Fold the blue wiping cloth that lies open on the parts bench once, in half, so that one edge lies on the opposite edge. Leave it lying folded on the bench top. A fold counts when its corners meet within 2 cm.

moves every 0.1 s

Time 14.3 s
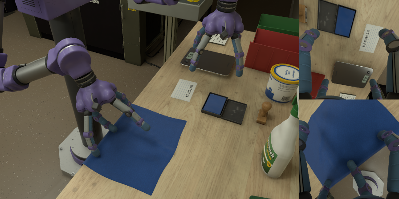C541 R468656393539590480420544541116t500369668i605503679m500505676r395508678 L558626451500600500416500446195t500610679i610500679m500390679r390500679

R501487501495501490500i500498500r500493501
R503489501496501489500r500493501
hold
R500499499499500498500i500499500r500498500
hold
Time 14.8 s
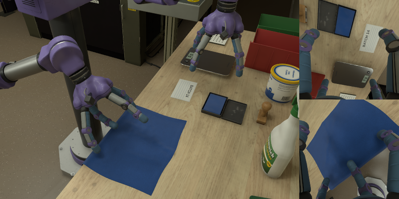C541 R469653393548584475426555539116t500369668i605500679m500505676r395500679 L558626451500600500416500446195t500610679i610500679m500390679r390500679

R500500500
hold
hold
R502497498497501495500
R504494497495502491500
R504491496493502487500
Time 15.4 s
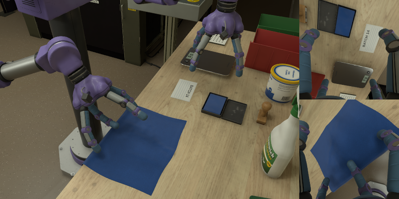C541 R471651392555578470432562538116t500369668i605500679m500505676r395500679 L558626451500600500416500446195t500610679i610500679m500390679r390500679

R505490496492502486500
R504490497491501485500
R503490498491501484500
R501489499492500484500
R499490500492500485500
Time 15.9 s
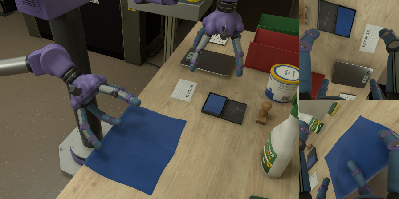C541 R473645390572556458452583528116t500369668i605500679m500505676r395500679 L558626451500600500416500446195t500610679i610500679m500390679r390500679

R498492501493500486500
R497495502493500487500
R496497502494499489500
R495498503495499490500
R494498503495499491500
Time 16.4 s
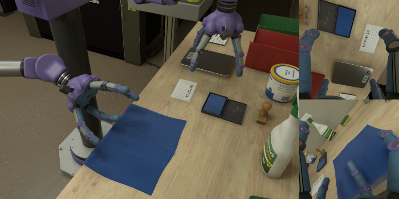C541 R471641391582535454470594518116t500369668i605500679m500505676r395500679 L558626451500600500416500446195t500610679i610500679m500390679r390500679

R493499504495499491500
R492501505495499492500
R491503506496499493500
R491505506497499494500
R490506506497499495500
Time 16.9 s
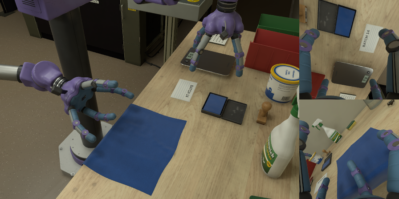C541 R467642394586521454482598511116t500369668i605500679m500505676r395500679 L558626451500600500416500446195t500610679i610500679m500390679r390500679

R489507506497499495500
R489508506497499495500
R488510506497500496500
R488512507498500496500
R488512506498500496500
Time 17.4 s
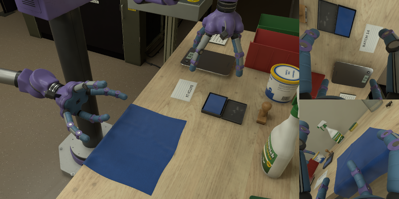C541 R461647398588512453489599506116t500369668i605500679m500505676r395500679 L558626451500600500416500446195t500610679i610500679m500390679r390500679

R488512505498500497500
R487513505498500497500
R487515505498500497500
R488516504498500498500
R489516503498500498500
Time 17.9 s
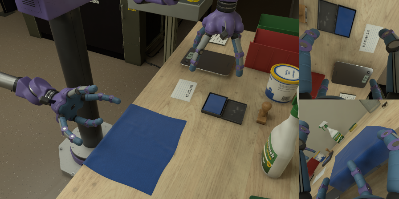C541 R454654400588506453494600502116t500369668i605500679m500505676r395500679 L558626451500600500416500446195t500610679i610500679m500390679r390500679

R490517502498500497500
R490517502498500497500
R491518502498501497500
R490521501498501498500
R491523501498501497500
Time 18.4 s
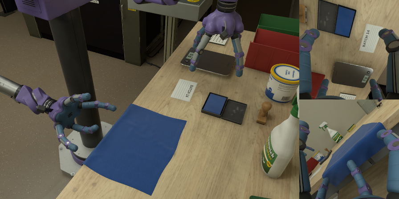C541 R449664401587500451499600498116t500369668i605500679m500505676r395500679 L558626451500600500416500446195t500610679i610500679m500390679r390500679

R493524500497501496500
R496525499497501494500
R498527499496500493500
R501530500496500491500
R504530500495499490500
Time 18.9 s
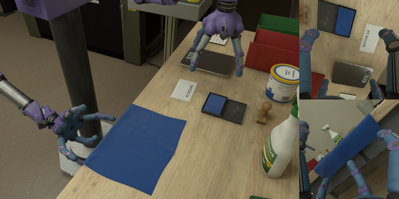C541 R448678401585485450513599491116t500369668i605500679m500505676r395500679 L558626451500600500416500446195t500610679i610500679m500390679r390500679

R507528500495498489500
R508525500494497488500
R508521500495496488500
R508517500495496489500
R506512499496497492500
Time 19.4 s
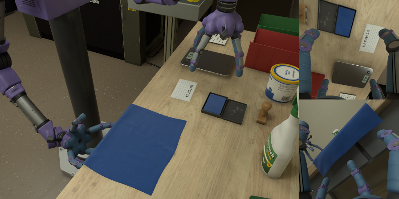C541 R451688401582462458534593483116t500369668i605500679m500505676r395500679 L558626451500600500416500446195t500610679i610500679m500390679r390500679

R505508500497498494500
hold
hold
hold
hold
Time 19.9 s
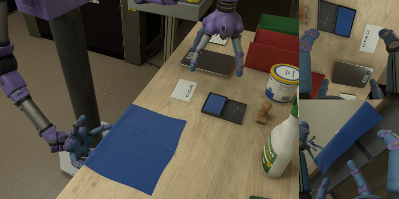C541 R452689401582458460537591482116t500369668i605500679m500505676r395500679 L558626451500600500416500446195t500610679i610500679m500390679r390500679

hold
R506498496
R512495492
R519491489
R521490488
R522490487
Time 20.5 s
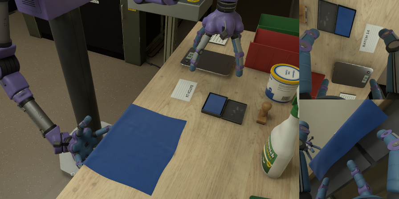C541 R459686397581458460538591482116t500369668i605500679m500505676r395500679 L558626451500600500416500446195t500610679i610500679m500390679r390500679

R521491488500501501500
R519490491500501502500
R517490492501500502500
R513492494
R509494496501500501500
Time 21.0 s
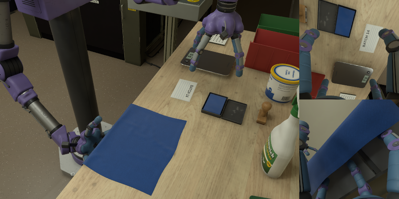C541 R469681392582460459536592482116t500369668i605500679m500505676r395500679 L558626451500600500416500446195t500610679i610500679m500390679r390500679

R501495499501500502500
R494494502501500503500
R489492505502500504500
R486490507503500505500
R484490508503500506500
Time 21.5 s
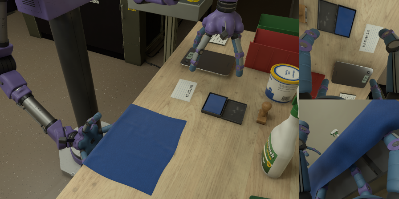C541 R466678394584467458530594485116t500369668i605500679m500505676r395500679 L558626451500600500416500446195t500610679i610500679m500390679r390500679

R483491508503500507500
R485490508504500508500
R486486507504500509500
R490482505504500509500
R494479503504500508500
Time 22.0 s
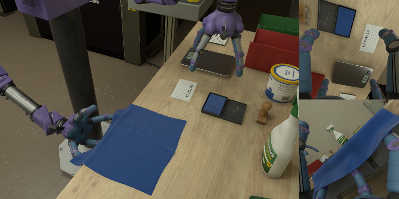C541 R458672397588483456515599492116t500369668i605500679m500505676r395500679 L558626451500600500416500446195t500610679i610500679m500390679r390500679

R497476501503500506500
R499474501502500505500
R501474500502500504500
R502475500501501503500
R504476498501501502500
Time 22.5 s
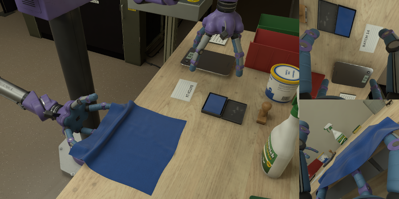C541 R458659398589494456506600497116t500369668i605500679m500505676r395500679 L558626451500600500416500446195t500610679i610500679m500390679r390500679

R505478498
R506479497500500501500
R506481497500501501500
R506483497501501502500
R505486498501501502500
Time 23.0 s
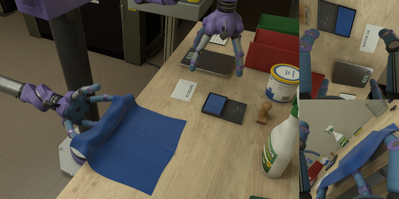C541 R461649396589497455503600498116t500369668i605500679m500505676r395500679 L558626451500600500416500446195t500610679i610500679m500390679r390500679

R505489497501501503500
R506490497501501503500
R508489497501500503500
R509489496501500503500
R509491495502501503500
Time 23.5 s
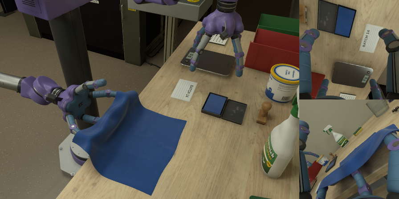C541 R465644395589503454497600500116t500369668i605500679m500505676r395500679 L558626451500600500416500446195t500610679i610500679m500390679r390500679

R509493496502501503500
R508495496502501503500
R508496496502500504500
R509497496502500504500
R509497495502500504500
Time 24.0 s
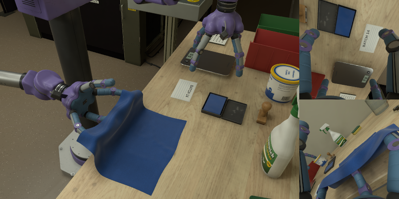C541 R469641392588510454491599504116t500369668i605500679m500505676r395500679 L558626451500600500416500446195t500610679i610500679m500390679r390500679

R509497495502500504500
R508498495503500505500
R508500495503500505500
R508501495503500505500
R509501495503500505500
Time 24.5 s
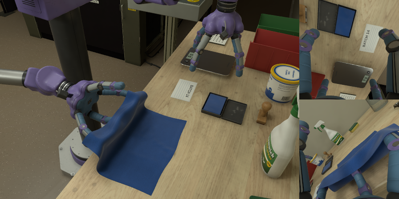C541 R474641390587519455483598509116t500369668i605500679m500505676r395500679 L558626451500600500416500446195t500610679i610500679m500390679r390500679

R509501495503500505500
R510500495503500506500
R511500495503499506500
R512501495503499507500
R512504494504500508500
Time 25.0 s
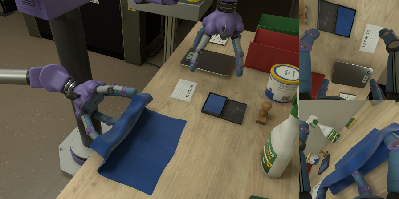C541 R479642387585531457472595514116t500369668i605500679m500505676r395500679 L558626451500600500416500446195t500610679i610500679m500390679r390500679

R511504495504500507500
R508504497503499506500
R504503499
hold
R500500500
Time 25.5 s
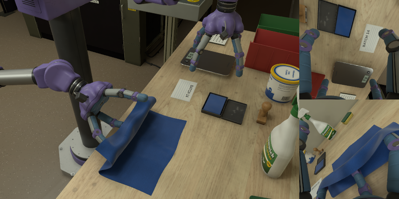C541 R483644386582539459465592517116t500369668i605500679m500505676r395500679 L558626451500600500416500446195t500610679i610500679m500390679r390500679

hold
hold
hold
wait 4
R503502498501500501500
R506504496501500502500
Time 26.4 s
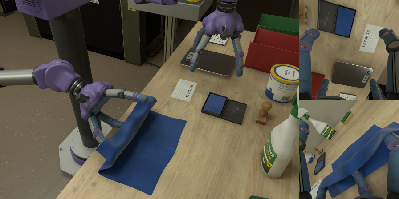C541 R483644385582540459464591518116t500369668i605500679m500505676r395500679 L558626451500600500416500446195t500610679i610500679m500390679r390500679

R511505494502500503500
R513507494502500504500
R514508494503499505500
R513509495503499505500
R513509494503499505500
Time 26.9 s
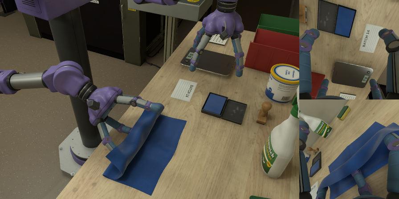C541 R490649382579548462457588522116t500369668i605500679m500505676r395500679 L558626451500600500416500446195t500610679i610500679m500390679r390500679

R513509494502500506500
R513508494503500508500
R512507495504500509500
R510506495505500509500
R508504497504500508500
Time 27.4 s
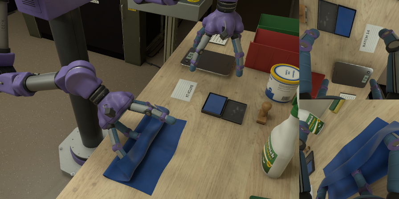C541 R496653379571561466445579527116t500369668i605500679m500505676r395500679 L558626451500600500416500446195t500610679i610500679m500390679r390500679

R504501499502500505500
hold
hold
hold
hold
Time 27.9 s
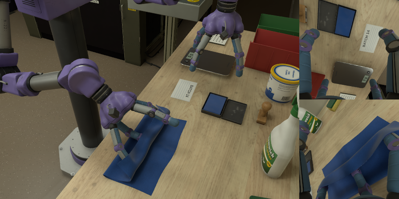C541 R496653379570564467443577528116t500369668i605500679m500505676r395500679 L558626451500600500416500446195t500610679i610500679m500390679r390500679

hold
hold
R501502499502500503500
R502503499503500507500
R503503499504500510500
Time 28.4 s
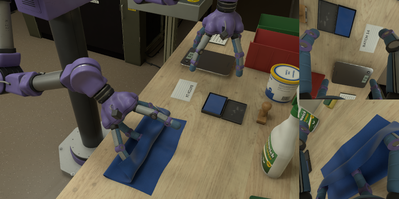C541 R496654379565569469438573530116t500369668i605500679m500505676r395500679 L558626451500600500416500446195t500610679i610500679m500390679r390500679

R503503499505500512500
R503503498506500513500
R504502498506500513500
R504501499506500513500
R503501499507500514500
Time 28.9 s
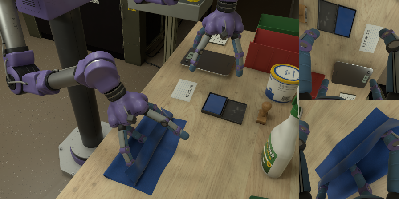C541 R497656379548585477424553536116t500369668i605500679m500505676r395500679 L558626451500600500416500446195t500610679i610500679m500390679r390500679

R504501498507500515500
R504501497507500515500
R504500498506500515500
R504500499506500515500
R504499499506500513500
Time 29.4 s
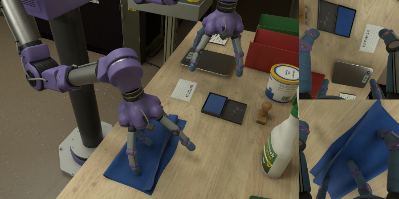C541 R499657378524596489413527541116t500369668i605500679m500505676r395500679 L558626451500600500416500446195t500610679i610500679m500390679r390500679

R503499499504500510500
R501499499502500506500
hold
hold
R499490500499500498500t500516507i490500500m500523507r509500500
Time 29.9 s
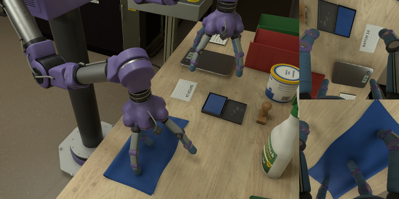C541 R499656378517598492411519542116t500370669i605500679m500506676r396500679 L558626451500600500416500446195t500610679i610500679m500390679r390500679

R499479501498500496500t500522510i502500500m500578509r497500500
R495467502496501491500t500516509i507500500m500595505r493500500
R491459504494501487500t500506504m500575498
R488452504492501484500m500544491
R490448504492501482500
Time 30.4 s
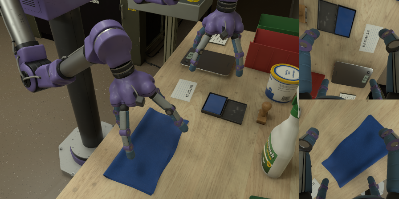C541 R496636379537591481418542540195t500389679i610500679m500604681r390500679 L558626451500600500416500446195t500610679i610500679m500390679r390500679

R488447505492501482500
R484449507492501483500t500501500
R485459508493501487500t500502500
R489471508495500490500
R494485505
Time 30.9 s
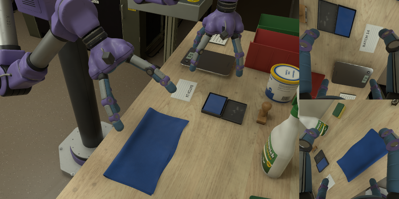C541 R490614383557576469432565534195t500390679i610500679m500609679r390500679 L558626451500600500416500446195t500610679i610500679m500390679r390500679

hold
hold
R501500500500500500500
R500500500
hold
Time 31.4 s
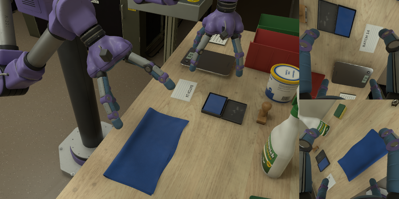C541 R490614383557576469432565534195t500390679i610500679m500609679r390500679 L558626451500600500416500446195t500610679i610500679m500390679r390500679

hold
hold
hold
hold
hold
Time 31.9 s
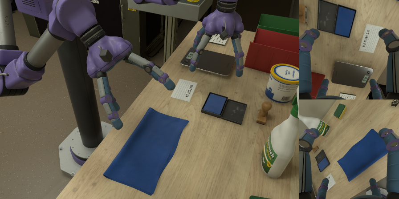C541 R490614383557576470432565534195t500390679i610500679m500609679r390500679 L558626451500600500416500446195t500610679i610500679m500390679r390500679

hold
hold
hold
hold
hold
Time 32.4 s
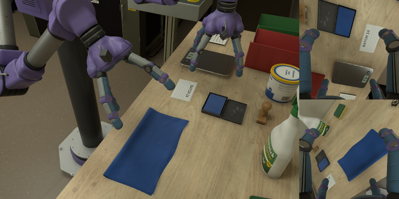C541 R490614383557576470432565534195t500390679i610500679m500609679r390500679 L558626451500600500416500446195t500610679i610500679m500390679r390500679

done
